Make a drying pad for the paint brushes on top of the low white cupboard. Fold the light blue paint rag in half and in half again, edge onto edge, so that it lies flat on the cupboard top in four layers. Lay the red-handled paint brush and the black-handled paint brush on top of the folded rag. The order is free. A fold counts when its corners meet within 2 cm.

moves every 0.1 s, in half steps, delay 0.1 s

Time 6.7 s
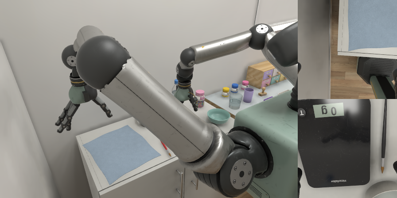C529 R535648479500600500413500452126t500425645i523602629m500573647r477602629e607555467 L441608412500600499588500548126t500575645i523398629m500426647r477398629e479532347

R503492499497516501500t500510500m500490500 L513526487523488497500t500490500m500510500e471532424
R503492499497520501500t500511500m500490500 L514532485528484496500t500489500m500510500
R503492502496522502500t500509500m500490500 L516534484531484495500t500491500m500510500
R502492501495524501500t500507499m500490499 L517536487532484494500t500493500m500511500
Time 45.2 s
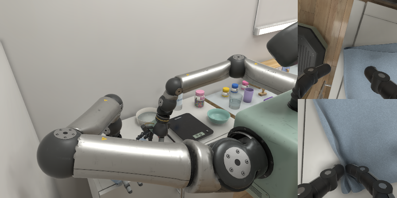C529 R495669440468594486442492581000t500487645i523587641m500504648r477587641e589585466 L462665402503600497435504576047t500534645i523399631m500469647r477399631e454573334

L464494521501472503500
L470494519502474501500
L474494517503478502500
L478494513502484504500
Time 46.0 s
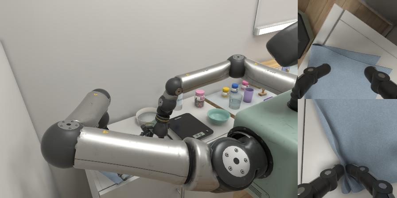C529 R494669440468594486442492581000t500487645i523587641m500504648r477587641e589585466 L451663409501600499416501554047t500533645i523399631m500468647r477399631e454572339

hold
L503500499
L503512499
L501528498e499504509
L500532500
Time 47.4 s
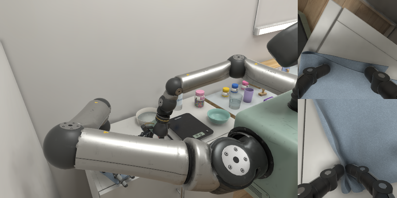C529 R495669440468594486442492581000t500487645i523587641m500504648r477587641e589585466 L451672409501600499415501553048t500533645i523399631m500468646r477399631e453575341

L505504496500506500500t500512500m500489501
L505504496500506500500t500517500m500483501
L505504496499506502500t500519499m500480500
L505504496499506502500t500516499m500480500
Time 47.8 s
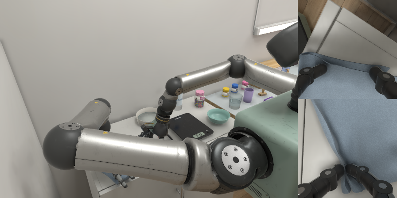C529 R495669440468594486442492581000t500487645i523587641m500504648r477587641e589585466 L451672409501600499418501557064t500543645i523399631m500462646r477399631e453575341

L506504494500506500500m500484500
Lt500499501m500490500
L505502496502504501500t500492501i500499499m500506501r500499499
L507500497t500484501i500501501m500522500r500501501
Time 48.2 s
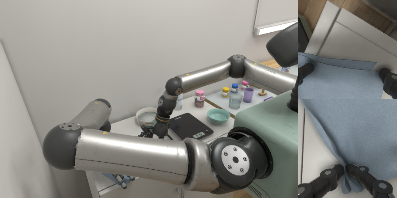C529 R494669440468594486442492581000t500487645i523587641m500504648r477587641e589585466 L451672409501600499420502559090t500553644i523399631m500445646r477399631e453575341

L508502495499504502500t500478499i500504503m500535497r500504503
Lt500477497i500506505m500539493r500506505
Li500507505m500528495r500507505
L502502497t500484497i500506505m500516497r500506505
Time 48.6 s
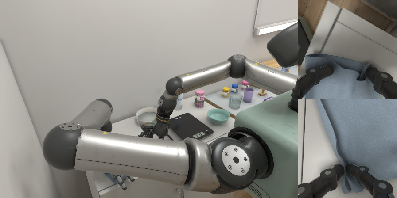C529 R495669440468594486442492581000t500487645i523587641m500504648r477587641e589585466 L452672409501600499421501561035t500532644i523403634m500479642r477403634e453575340

Lt500489499i500507505m500504501r500507505
Lt500493501i500507504m500499503r500507504
Li500504503m500496503r500504503
Li500502501m500496503r500502501
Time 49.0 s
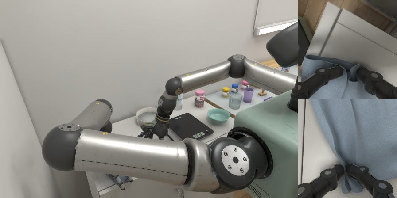C529 R494669440468594486442492581000t500487645i523587641m500504648r477587641e589585466 L452672408501600499421501561017t500521643i523412640m500486643r477412640e453575340

Lt500499501
Lt500500501i500496497m500497502r500496497
Li500496497m500497502r500496497
L504496498i500495496m500496502r500494496
L504486498i500495496r500495496
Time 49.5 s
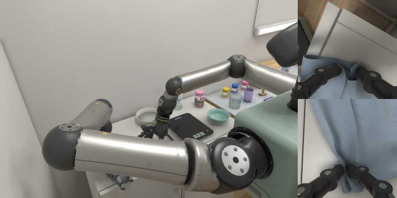C529 R494669440468594486442492581000t500487645i523587641m500504648r477587641e589585466 L452672408501600499421501561019t500520644i523410639m500484645r477410639e453575340

L503474499i500494496r500494496
L502464501i500494496r500495496
L503456499t500503501i500492493m500497501r500492493
L503452499t500506501i500494495m500494501r500495496
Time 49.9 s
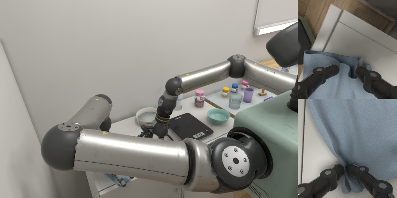C529 R494669440468594486442492581000t500487645i523587641m500504648r477587641e589585466 L452667408501600499421501561022t500521644i523403634m500481646r477403634e454574339

L503456499t500510501m500491501r500492493e505478499
L503464499t500512500m500489500r500496496
L503476499t500513500m500488500r500498498
L503488499t500513500m500488500
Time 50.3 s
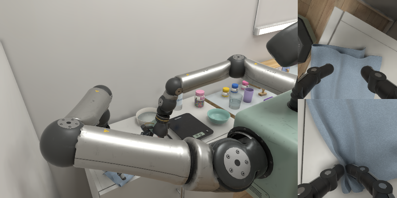C529 R494669440468594486442492581000t500487645i523587641m500504648r477587641e589585466 L452658408501600499421501561042t500530645i523397629m500471647r477398630e455570338

Lt500512500m500488500
Lt500512500m500488500
Lt500509500
hold
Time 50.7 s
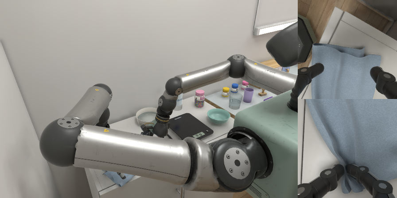C529 R494669440468594486442492581000t500487645i523587641m500504648r477587641e589585466 L452658408501600499421501561069t500544645i523397629m500457647r477397629e455570338

hold
L511502497500502500500t500495500m500504500
L521504496t500491500m500508500
L529506494t500488500m500511500
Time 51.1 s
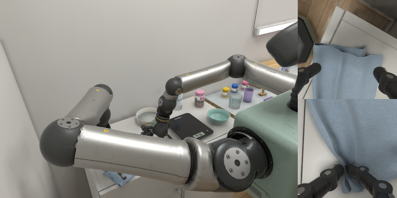C529 R494669440468594486442492581000t500487645i523587641m500504648r477587641e589585466 L453658408501600499421501562072t500545645i523397629m500456647r477397629e455570338

L533508492499500497500t500489500m500511500
L536510491t500489500m500512500
L537510492499502497500t500488500m500512500
L537508492498502499500t500497499m500505499r500501501
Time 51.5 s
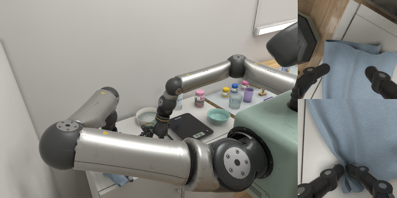C529 R494669440468594486442492581000t500487645i523587641m500504648r477587641e589585466 L460660406502600499422502562046t500533645i523397629m500469647r477397629e455571337

L537510492498502499500t500491498i500502502m500513497r500504503
L532514494t500498500i500501500m500503500r500501500
L526520495499500497500t500497499m500504499
L516524496t500491498i500502502m500511497r500502502
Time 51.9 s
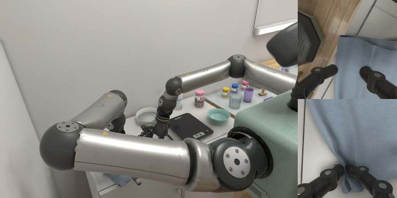C529 R495669440468594486442492581000t500487645i523587641m500504648r477587641e589585466 L467664405503600498422504563031t500526644i523399631m500478646r477400631e454572337

L507524497t500501500i500497497m500499500r500498499
L504520498t500500501i500497497m500496501
L503514499i500496496m500493502
L503512499i500497498
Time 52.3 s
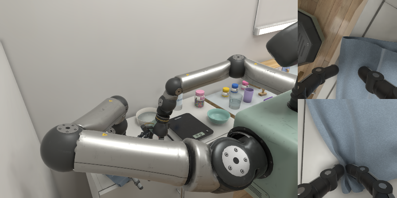C529 R494669440468594486442492581000t500487645i523587641m500504648r477587641e589585466 L468669405504600497422505563028t500525644i523401633m500479646r477398629e454574338

L503512499i500498498
L501510498i500496496e500498507
L501506498
L503502499i500498498
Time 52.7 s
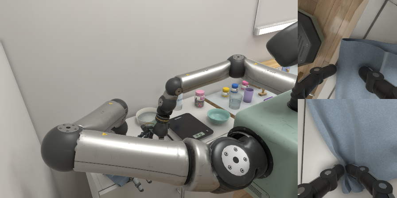C529 R494669440468594486442492581000t500487645i523587641m500504648r477587641e589585466 L468671405504600497422505563030t500525645i523399630m500477646r477397629e453574339

hold
hold
L503502499t500497500m500503500
L503504499t500496500m500504500
Lt500496500m500504500
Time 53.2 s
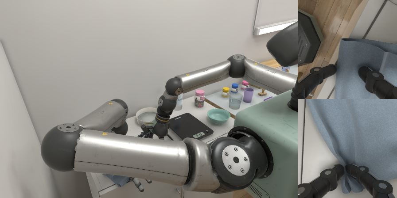C529 R494669440468594486442492581000t500487645i523587641m500504648r477587641e589585466 L468672405503600498422504563029t500524645i523398629m500477646r477397629e453574339

Lt500496500m500504500
Lt500496500m500504500
Lm500504500
Lt500497500m500504500
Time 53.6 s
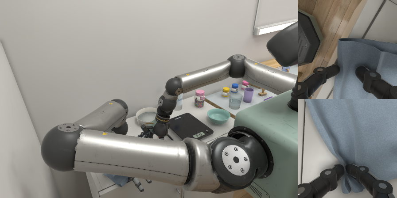C529 R494669440468594486442492581000t500487645i523587641m500504648r477587641e589585466 L468672405503600498422504563020t500520644i523398629m500482646r477397629e453574339

Lt500497501m500505500
Lt500497501m500505500
Lt500497501m500505500
Lt500496500m500505500
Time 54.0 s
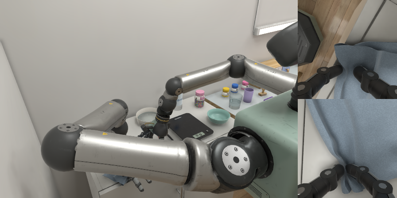C529 R495669440468594486442492581000t500487645i523587641m500504648r477587641e589585466 L468672405503600498422504563013t500517645i523398629m500487647r477397629e453574339

Lt500495500m500505500
Lm500506500
Lt500496500m500506499
Lt500496500m500506499
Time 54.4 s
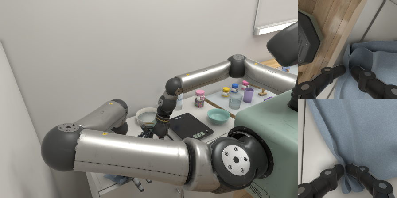C529 R494669440468594486442492581000t500487645i523587641m500504648r477587641e589585466 L468672405503600498422504563004t500513645i523398629m500491647r477397629e453574339

Lt500501500m500507499
L502498497
L501490498t500497499m500507497
L499480502t500489496i500503503m500515492r500504503
L498474503t500483493i500506505m500522486r500506505
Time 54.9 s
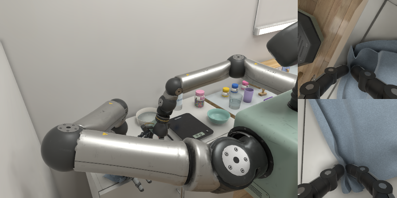C529 R494669440468594486442492581000t500487645i523587641m500504648r477587641e589585466 L468671405504600497422504563001t500514645i523398629m500495647r477397629e454574339

L499476502t500482492i500506505m500525485r500506505
L499480502i500506505r500506505
L501486503i500506505r500506505
Li500507505r500507505
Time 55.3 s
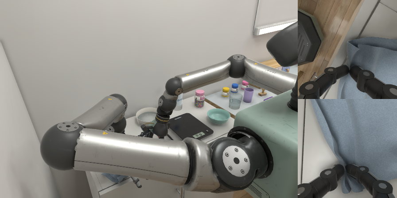C529 R494669440468594486442492581000t500487645i523587641m500504648r477587641e589585466 L467666405504600497422504563000t500512645i523404634m500495647r477404635e454573338

Li500507505r500507505
Li500507504
L501496498i500506504r500504503
R504488498 L500488500499502502500i500505503r500502501
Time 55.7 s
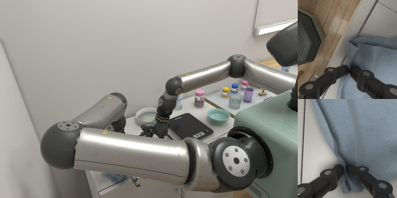C529 R494669440468594486442492581000t500487645i523587641m500504648r477587641e589585466 L467666406504600497422505563000t500512645i523411640m500495647r477411640e454572339

R503476495 L497476501501506503500i500505502r500501500
R503462495 L495462501502508501500i500502501r500499499
R502450492 L492450502502510501500i500502501
R502442492e499488497 L489442503502512501500i500504502e508474498
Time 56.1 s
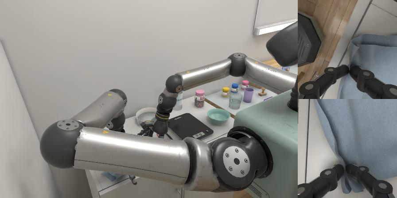C529 R495665439468594486442492581000t500487645i523587641m500504648r477587641e589582466 L466661406503600498425504566000t500512645i523418643m500495647r477417643e454571338

R501436494e499490497 L488436504501514503500i500503501
R503436495e500476493 L490436505501514503500
R503434495 L491440504502512501500i500502501e513466501
R502432492 L490442501502512501500e517458499
